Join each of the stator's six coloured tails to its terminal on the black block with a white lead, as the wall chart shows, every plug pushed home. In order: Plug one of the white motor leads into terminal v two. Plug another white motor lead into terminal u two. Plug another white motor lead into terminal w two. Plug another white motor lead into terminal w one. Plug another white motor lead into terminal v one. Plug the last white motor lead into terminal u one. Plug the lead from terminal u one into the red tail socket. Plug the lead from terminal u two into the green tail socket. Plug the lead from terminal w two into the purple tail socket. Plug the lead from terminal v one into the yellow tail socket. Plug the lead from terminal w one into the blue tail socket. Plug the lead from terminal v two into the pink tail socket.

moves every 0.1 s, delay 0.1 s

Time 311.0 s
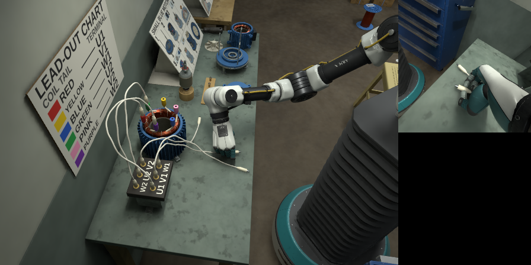C550 R526726415526597497500497400001t518534607i518556608m506544568r490541560l479540555e587684459

R501488500
R501488499
R502492499
hold
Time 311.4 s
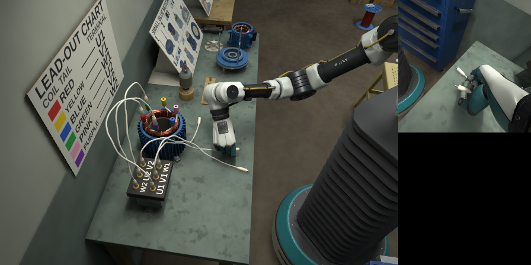C550 R526722415526597497500497400001t518534607i518556608m506544568r490541560l479540555e586683461

hold
hold
R501495501499499501500t500503498i501496498
R500491502499498502500t500505497i501494497m500501499r500501499l500500499
R500484504499497504500t500506497m500500497r500501498l500501498
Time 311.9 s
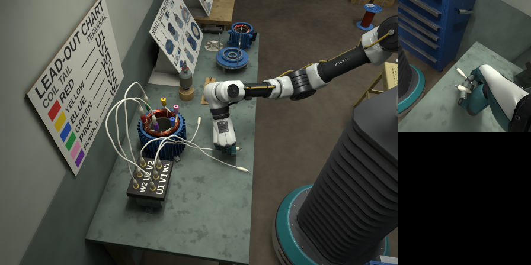C550 R526721415525597497501496400001t518534606i519556608m506544568r490541560l479540555e586683461

R499479505499496505500t500506497i501493497m500500497r500501497
R499473507498494506500m500500497l500501498
R499468508497493507500m500501498r500501498
R499465509497493508500m500501498
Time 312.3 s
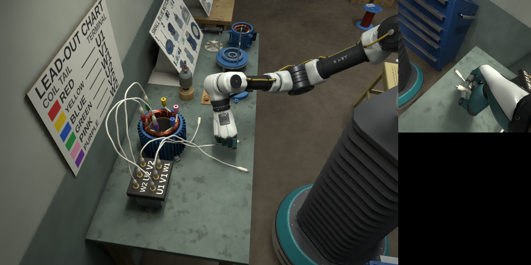C550 R525713418518598496508494400001t517534606i519555608m506544564r490542557l478541552e585681465

R498466509498493508500t501507497i502493496l500500499
R497467509498493508500t501506497
R497467508498494508500i501493496
R497467509498495509500
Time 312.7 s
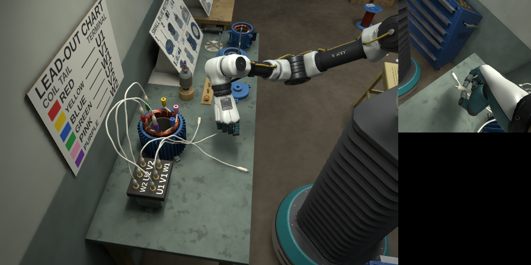C550 R523700422508600494518493402001t517534606i520555608m506545563r490543556l478542551e583676472

R497467510498495510500
R497467511499495510500
R496467510499495510500
R494467509499495510500
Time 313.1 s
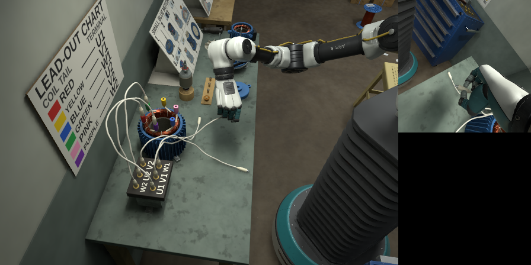C550 R520687426495600492526494404001t518534606i519555608m506545563r490543556l478542551e582669480

R493468509499495510500
R492469509499496510500
R491469508499497511500
R490470508498497511500
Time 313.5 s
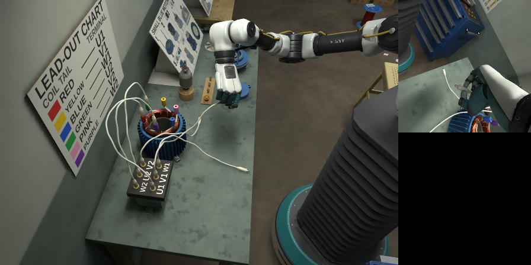C550 R516675429481598490532497405001t518534606i519555608m506545563r490543556l478542551e580662485

R488470509498497511500
R486472509497498510500
R484473508496499511500
R482475508495500511500
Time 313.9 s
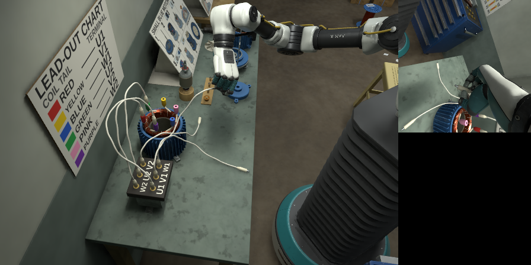C550 R510664433468594486536498407001t518534606i519555608m506545563r490543556l478542551e578655489

R481476508495500511500
R482480507496500510500
R485485505496500509500
R490490502497501506500
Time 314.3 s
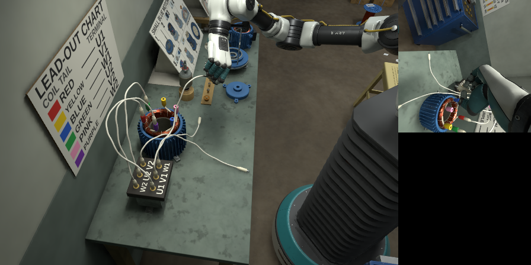C550 R502656436455587480536498407001t518534606i519555608m506545563r490543556l478542551e577651490

R495493501498501504500
R498495500
hold
hold
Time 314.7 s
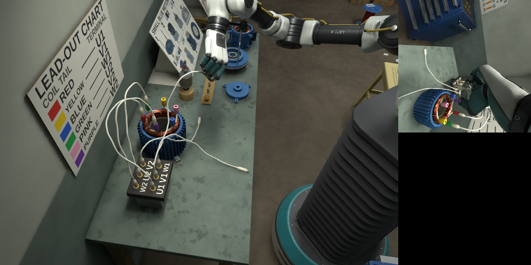C550 R500654436451584478536497407001t518534606i519555608m506545563r490543556l478542551e577650491

hold
hold
R501497500500500501500
R499495501500500503500
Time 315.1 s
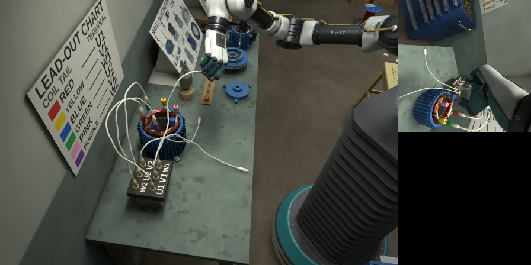C550 R499654436451584478536497407001t518534606i519555608m506545563r490543556l478542551e577650491

R495493502499500504500
R491492503498501506500
R487490503498501508500
R485489503497501509500
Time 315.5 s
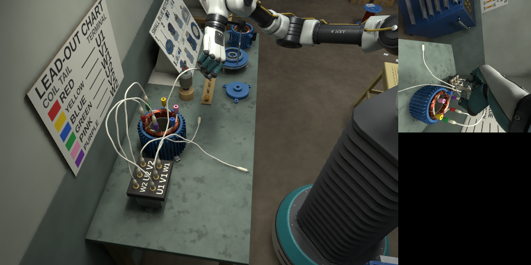C550 R496652437445581477535498406001t518534606i519555608m506545563r490543556l478542551e577649491

R483488503497501511500
R481489504497502512500
R480489503497503513500
R479491502496503512500
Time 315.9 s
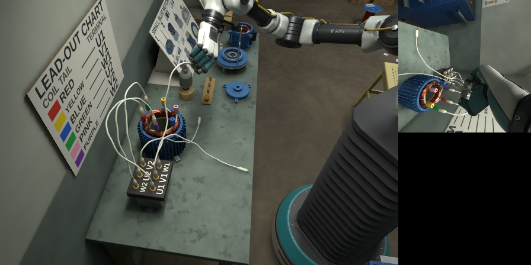C550 R488648439434571476534499406001t518534606i519555608m506545563r490543556l478542551e577649491

R479493503496503512500
R478494504496502512500
R478496504496503512500
R477498503495503512500
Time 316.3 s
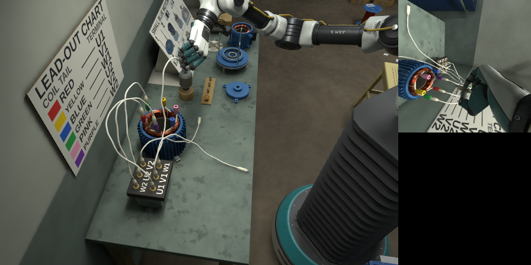C550 R479645440423558475531499405001t518534606i519555608m506545563r490543556l478542551e576649490

R478501503495504511500
R479503503495504511500
R480506503496504511500
R481509502496504510500
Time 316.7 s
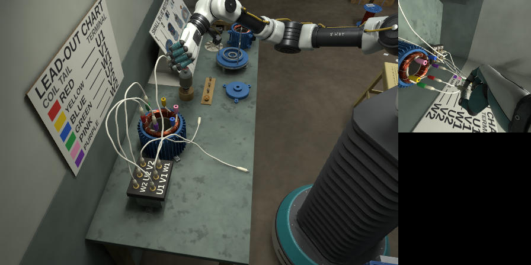C550 R469646441414544475526497404001t518534606i519555608m506545563r490543556l478542551e575652487

R482513502496504510500
R485517501496504510500
R489519500498504509500
R493521499499504509500
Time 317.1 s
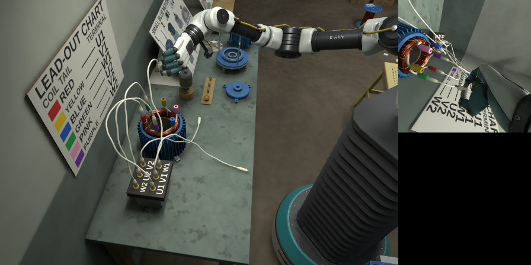C550 R461652443408531478522495403001t518534606i519555608m506545563r490543556l478542551e576655485

R497523497500503508500
R500523495500502507500
R504521494501501506500
R506519494502501506500
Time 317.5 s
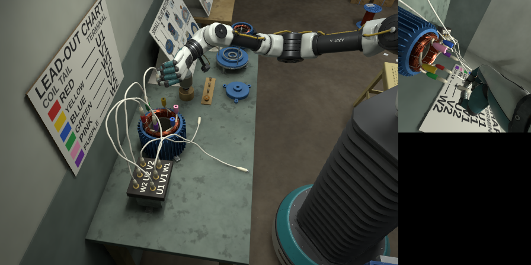C550 R459661442404521481518497402001t518534606i519555608m506545563r490543556l478542551e578660484

R507515495502501505500
R507511496
R505507497501500502500
R504504498
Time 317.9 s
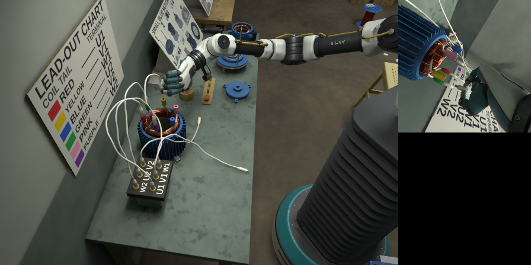C550 R461667440403516483517499402001t518534606i519555608m506545563r490543556l478542551e581664485

hold
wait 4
R502497499
hold
hold
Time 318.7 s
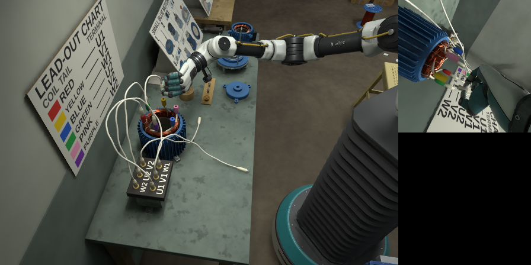C550 R462668440403516483518500402001t518534606i519555608m506545563r490543556l478542551e582665486

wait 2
R502499499
R502500499
R502503499499500500500
R502504500499500499500
R502506500499500498500
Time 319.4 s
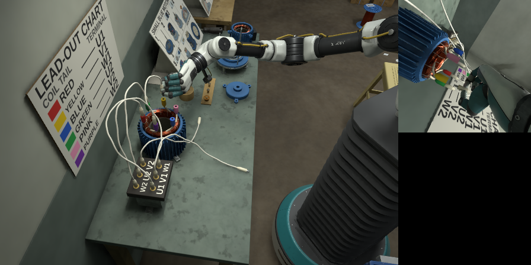C550 R462669440403516483518500402001t518534606i519555608m506545563r490543556l478542551e582665486

R502505499499500498500
R502505499
R502504500499500499500
R502503500499500499500
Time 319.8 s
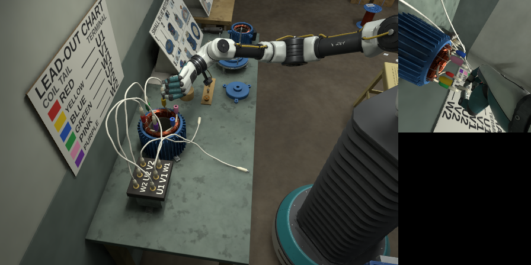C550 R462672440403518482518498402001t518534606i519555608m506545563r490543556l478542551e582665485

R502501500
hold
hold
hold
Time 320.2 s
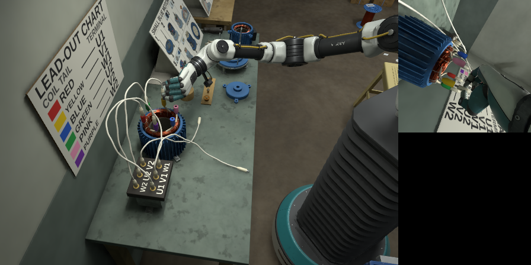C550 R462674440403519482518497402001t518534606i519555608m506545563r490543556l478542551e583666485

hold
R502498499t501507497i502492495
R502499499t501508497i502491495
R502501499t501508496
R502502499
R502502499
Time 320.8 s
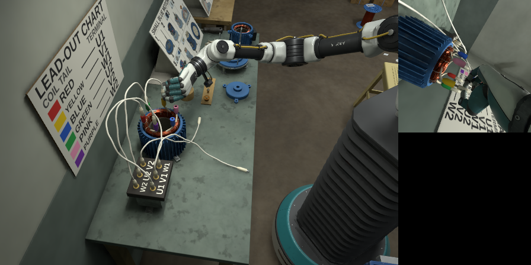C550 R462674440403518482518497402001t518534606i520555608m506545563r490543556l478542551e583666485

R502503500t501509496i501490494
R501503500t501511494i501488492
R501504500t502513493i503487491
R501504499t502515492i503485490
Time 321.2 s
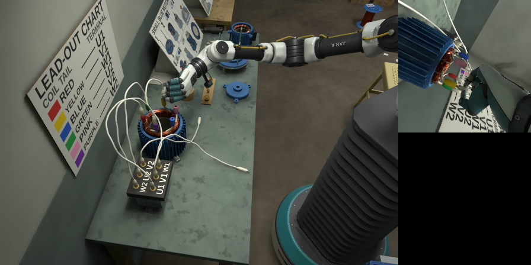C550 R462675440403518482518497402000t517535606i519555608m506545563r490543556l478542551e583666485

Rt503517491i503483488
Rt504518490i504482487
hold
hold
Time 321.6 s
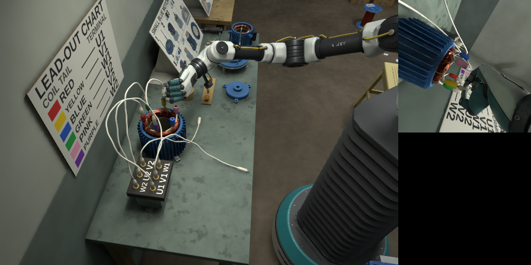C550 R462675440403518482517497402000t517535606i519555608m506545563r490543556l478542551e583666485

R501503498t504521488i505480485
R501504499t504521487i505480484
R501506499
R501507499i505479484
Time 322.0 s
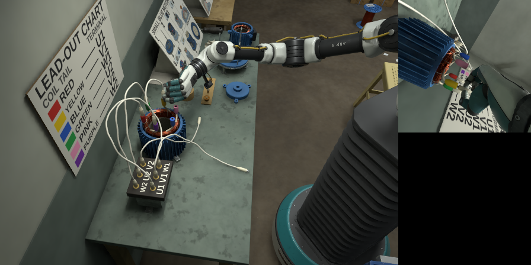C550 R462676440403518482517497402000t517535606i519555608m506545563r490543556l478542551e583666485

R501508499
R500509499
R500509499
R500508499
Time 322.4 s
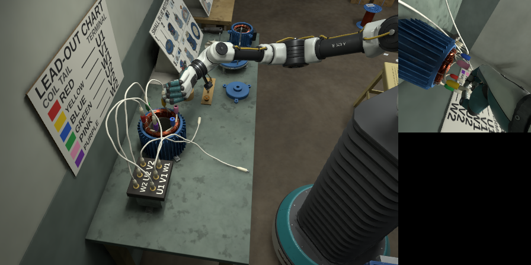C550 R462677440403518482518497402000t516535606i519555608m506545563r490543556l478542551e583667484

R501509499
R501510499
R501511499
R501511499
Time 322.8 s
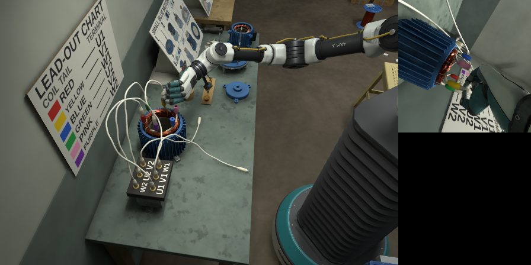C550 R462677440403518482517497402000t515536606i519555608m506545563r490543556l478542551e582667484

R501511499
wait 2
R501508499
R501505499
R501502499
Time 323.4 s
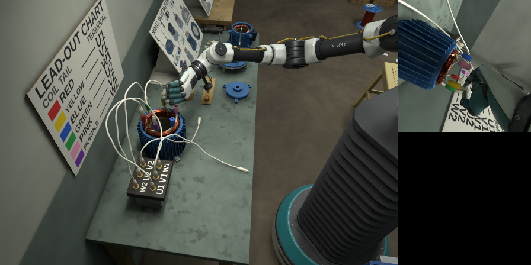C550 R462678440403518482517497402000t514536606i519555609m506545563r490543556l478542551e582667484

R501498499
R501496499
R502494499
R502494499
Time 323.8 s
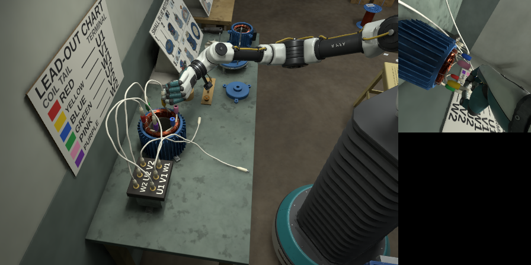C550 R462677440403519482518497402000t516535606i519555608m506545563r490543556l478542551e583667484

Rt504518489i504483487r499501499
Ri504483488
Rt503519488i504481486
Rt503521486i505480484
Rt502519488i504482486
R502496499t502516490i503484488
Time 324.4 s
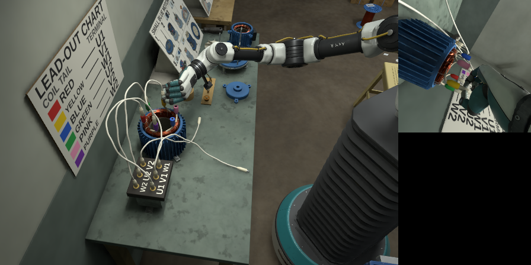C550 R462677440403519482518497402000t517535606i519555608m506545563r489543556l478542551e583667485

R502497499t502515491i503485489
R502498499t502514492i503486490
Rt501507496i501492495
Rt500501500i500499500
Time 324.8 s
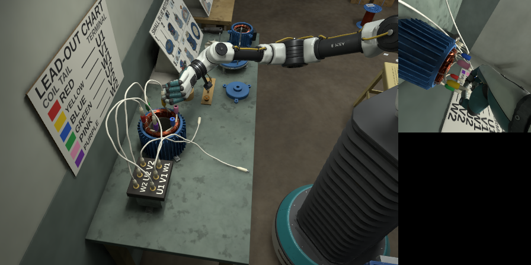C550 R462677440403518482518497402000t516535606i519555608m506545563r489543556l478542551e583667485

R502498499t500498500i500502500
Rt500496500i500504500
Rt500491501i499512499m500499503r500499502l500499501
Rt500489501m500499507r501496504l501497503
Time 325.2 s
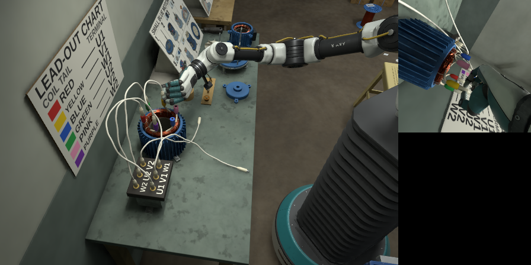C550 R462677440403518482518497402005t516531606i519558609m506545563r489543556l478542551e583667485

Rt501497500i499506499m500498507r500499504l501498505
Rm500500506r500498504
R503498500t501503499m500500505r500500506l500500502
R506497500l500500502
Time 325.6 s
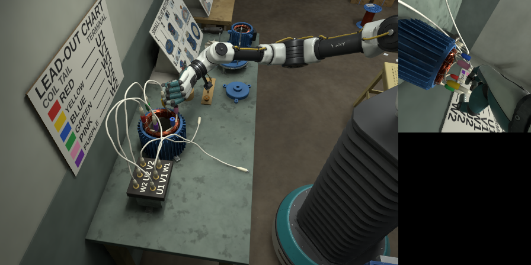C550 R462677440403518482518497402014t517526607i517567608m506543571r490540561l479539556e583667484

R509495501t500501500
R513493502r500500502l501500502
R515491503
R517490503l500500502
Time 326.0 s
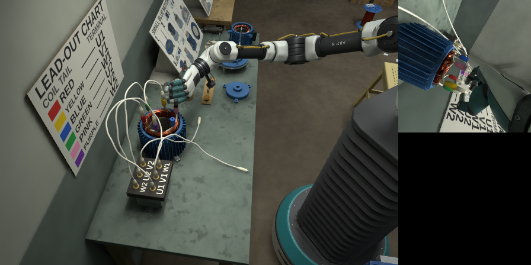C550 R465676441403519482517497402013t518527607i517567608m506543574r490540566l479539558e585666488

R517488502
R515485501l500500501
R511483500
R509484500
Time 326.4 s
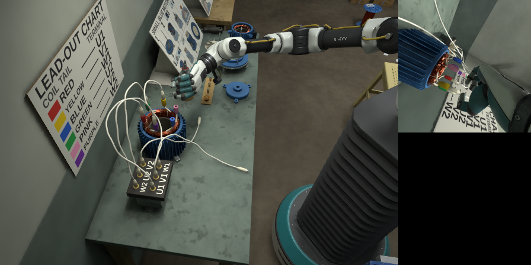C550 R471671442403519482517497402013t517527607i517567608m506543574r490540566l479539559e589661496

R507487499
R505491499
R503494499
hold
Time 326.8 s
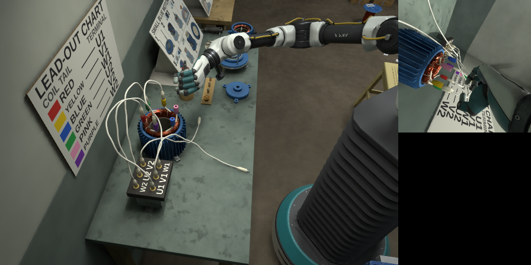C550 R473667442403519482517497402013t517527607i517567608m506543574r490540566l479539559e590657500

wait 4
R501498498
hold
hold
hold
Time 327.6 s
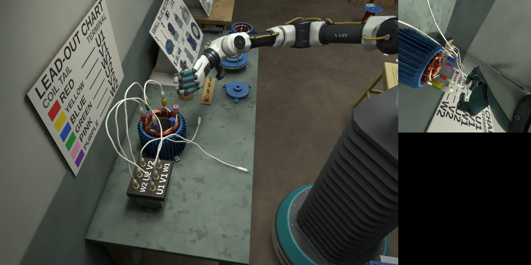C550 R473667442403519482518497402013t517527607i517567608m506543574r490540566l479539559e590656501

R503499496500499498500
R505500494500498497500
R507502490499498494500
R509504486499497492500
R513506482499496488500
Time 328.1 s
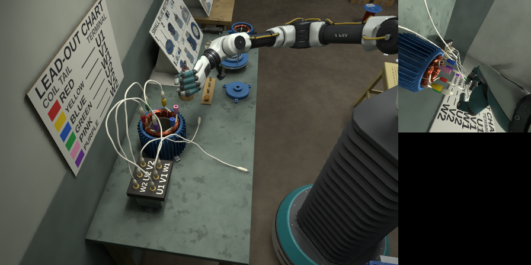C550 R474668440405522480519496402013t517527607i517567608m506543574r490540566l479539559e590657500

R516507481500496486500
R518509480500496484500
R519510481500497483500
R521512483500497482500
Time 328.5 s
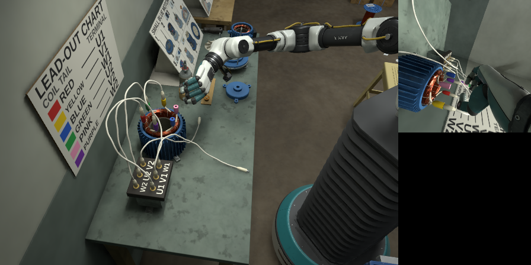C550 R480672433411539475523491403013t517527607i517567608m506543574r490540566l479539559e590660497

R523513484500498481500
R523513485500499481500
R522513485500500482500
R521514486500500482500
